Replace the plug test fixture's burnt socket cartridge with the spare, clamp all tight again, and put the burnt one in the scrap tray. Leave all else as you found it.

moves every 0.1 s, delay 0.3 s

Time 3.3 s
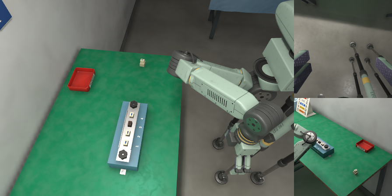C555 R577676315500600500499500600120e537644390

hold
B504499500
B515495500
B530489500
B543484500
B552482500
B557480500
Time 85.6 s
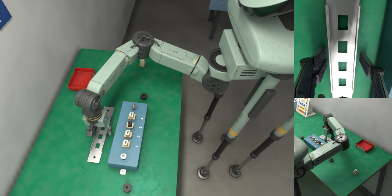C555 R451712354500600500599500487068e498654431

R499475500
R500460499
R502452499
R511452500
R522456502500500500477
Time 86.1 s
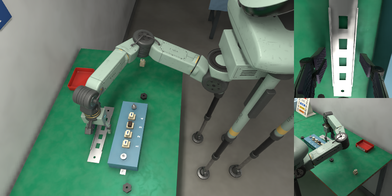C555 R451707354500600500599500487068e498651431

R535469503
R545482503
R549493503
R550497502
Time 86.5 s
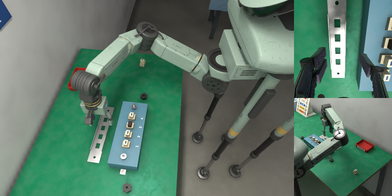C555 R457686354499600500599501487065e501642431

R544499502
R536500502
R520500501
hold
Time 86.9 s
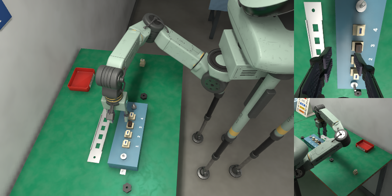C555 R477683355499600500599501487045e507637438

hold
R500501500
R500502500500500499489
R501510499
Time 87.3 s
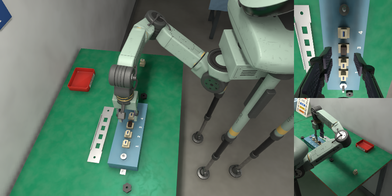C555 R484682356499600500599501487045e509636442

R501518498
R500521498500499500500
R499519499
R500517500
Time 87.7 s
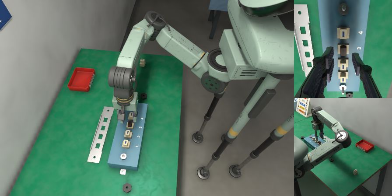C555 R485685356500600500599500487034e509636441

R500514500
R500508500
hold
hold
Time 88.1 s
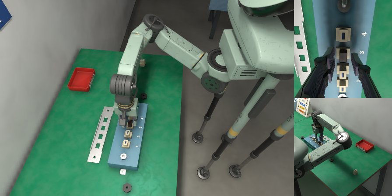C555 R484692355501600500599500488034e507640442

R500500500500500500466
hold
hold
R500500499
hold
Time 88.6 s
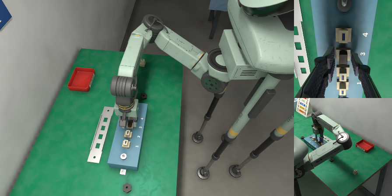C555 R484694355500600500599500488031e507641442

hold
hold
hold
hold
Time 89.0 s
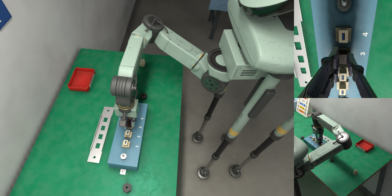C555 R484694355500600501599500488015e507641442

hold
R500497500
R500493499
R499490499
R499487499499499500500
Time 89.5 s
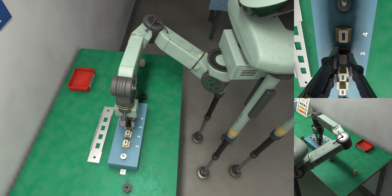C555 R484694355500600501599500488015e507641442

R499477501499494500500
R496469506500489501500
R486472518500487500500
R474482530500487500500
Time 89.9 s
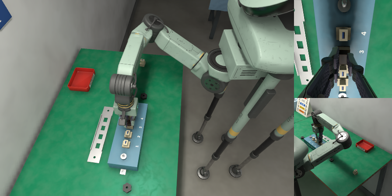C555 R484691355501600500599499488015e507639441

R465492538500488500500
R463498539501490500500
R462501541501490500500
R462502541501490500500
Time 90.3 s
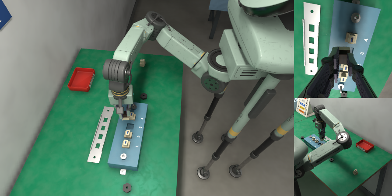C555 R479680362500600499600500505015e509639445

R461501543500491501500
R463500542500491501500e506501508
R464499541501491501500e506493504
R462498542501490501500e502495500
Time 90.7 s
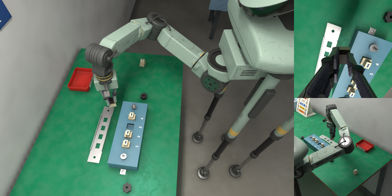C555 R463679378501600500598499520015e511643450

R462499541500490501500
R462501541500490501500
R462501540501491501500
R462501540501491501500
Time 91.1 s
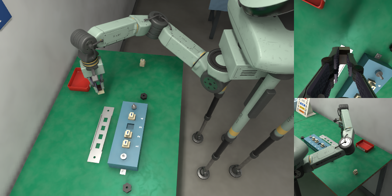C555 R447679396501600500594499533015e513643452

R463501540501491501500
R464503540501490501500
R467512538501488501500
R472522532501486502500
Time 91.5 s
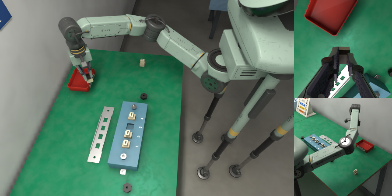C555 R431679413501600499589499546015e509645449

R482529519501487502500
R491529507501489501500
R497518501
R499506500500498500500
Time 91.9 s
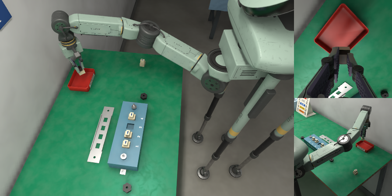C555 R418684428501600499580500560015e503648441

R500500499
hold
R500502499
R501511501
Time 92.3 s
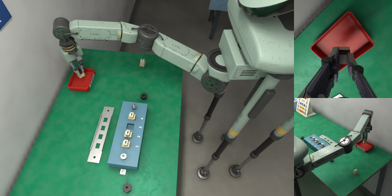C555 R416692430500600500574500568015e503652442

R501521501
R501525502
R501522502
R501517501
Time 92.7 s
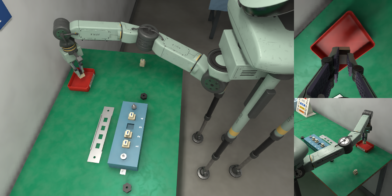C555 R416693430500600500573500568015e503653442

R500512500
hold
R500502500500500501521
hold
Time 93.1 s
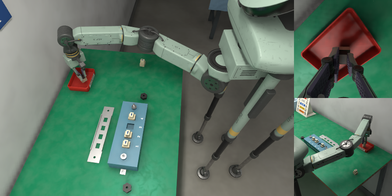C555 R416703431500600500574500568015e504657446

hold
hold
hold
hold
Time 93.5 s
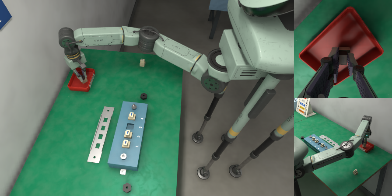C555 R416705431499600500574500568020e504658447

hold
hold
R500486500500499500500
R502473501500497500500
R512464504500492500500
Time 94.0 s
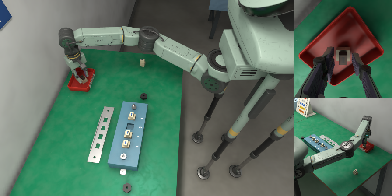C555 R416705431500600500574500568036e504658447

R526468509500488499509
R540480515500488500500
R550493519500489500500
R553500522500490499500e548492546
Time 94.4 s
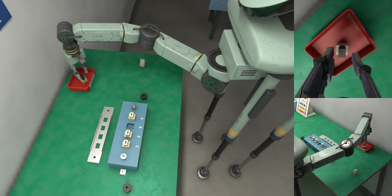C555 R418696431500600500570500572036e505654447

R554500524499490499500e550490541
R554500524499490499500
R553501523499490499500
R555501522500490498500
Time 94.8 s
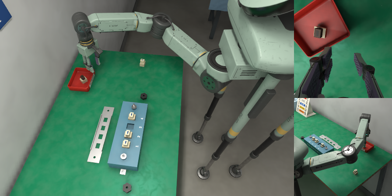C555 R437691439499600501557500582045e521650465

R556499522500490499500e554495523
R556499521499491499500e558489518
R557500521499491499500e558494515
R556501520499490499500
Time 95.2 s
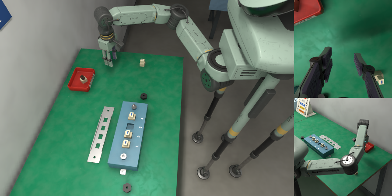C555 R459690448499600501545500590045e542649479

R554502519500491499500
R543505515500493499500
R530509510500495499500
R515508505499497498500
